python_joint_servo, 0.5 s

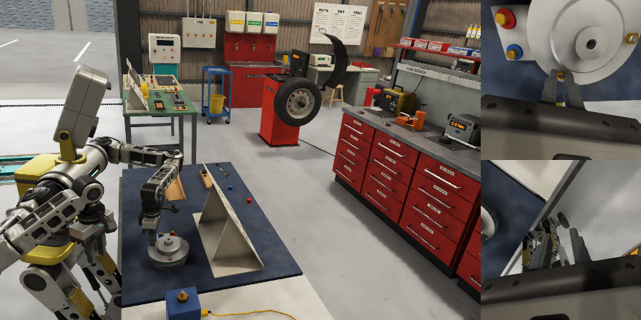R joints 108 87 -75 132 -66 113 -110, 263 -333 231, 0 0 -100, -35 -94 0, 29. L joints 83 7 -88 103 83 -93 101, 335 -51 69, 0 0 -100, 8 -100 0, 12. Torso joints 399. Base. Camera 657 -1073 886, -2 91 -41, 100 5 6
right.servo_j([1.891, 1.525, -1.314, 2.297, -1.153, 1.981, -1.927])
right.gripper.move(0.029)
left.servo_j([1.443, 0.119, -1.533, 1.802, 1.452, -1.619, 1.758])
left.gripper.move(0.012)
torso.move(0.399)
base.move(0.000, 0.000, 0.000)

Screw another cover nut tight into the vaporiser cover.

right.servo_j([1.891, 1.526, -1.314, 2.298, -1.152, 1.981, -1.927])
left.servo_j([1.458, 0.114, -1.549, 1.793, 1.463, -1.609, 0.965])
left.gripper.move(0.027)
